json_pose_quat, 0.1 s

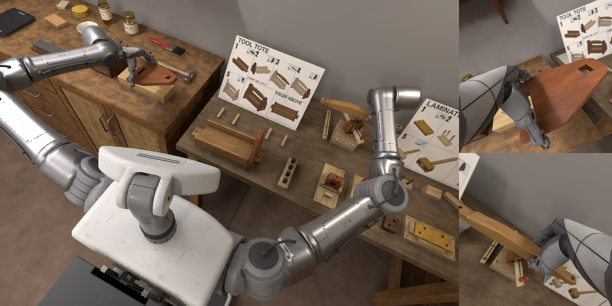R 850 -431 1075, 1 0 -100, 100 0 1, 20, tips 16 33 134, 24 70 135, 7 70 135, -12 69 131. L 597 468 1053, 1 -30 -95, -100 -1 -1, 104, tips 8 21 128, 25 -125 127, 7 -125 126, -11 -125 125. Base. Camera -54 -150 1815, 52 16 -84, 43 -90 10
{"right": {"position": [0.850, -0.431, 1.075], "rotation": [0.003, 0.708, 0.706, 0.001], "gripper": 0.020, "thumb": [0.016, 0.033, 0.134], "index": [0.024, 0.070, 0.135], "middle": [0.007, 0.070, 0.135], "ring": [-0.012, 0.069, 0.131]}, "left": {"position": [0.597, 0.468, 1.053], "rotation": [0.104, 0.704, -0.694, 0.110], "gripper": 0.104, "thumb": [0.008, 0.021, 0.128], "index": [0.025, -0.125, 0.127], "middle": [0.007, -0.125, 0.126], "ring": [-0.011, -0.125, 0.125]}, "base": [0.000, 0.000, 0.000]}

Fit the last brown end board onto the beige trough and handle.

{"right": {"position": [0.852, -0.431, 1.073], "rotation": [0.001, 0.709, 0.706, 0.000], "gripper": 0.006, "thumb": [0.015, 0.060, 0.124], "index": [0.023, 0.056, 0.130], "middle": [0.006, 0.062, 0.132], "ring": [-0.012, 0.066, 0.130]}, "left": {"position": [0.600, 0.468, 1.052], "rotation": [0.106, 0.704, -0.694, 0.110], "thumb": [0.002, -0.001, 0.134], "index": [0.023, -0.114, 0.130], "middle": [0.008, -0.120, 0.127], "ring": [-0.011, -0.117, 0.127]}, "base": [-0.035, 0.000, 0.000]}
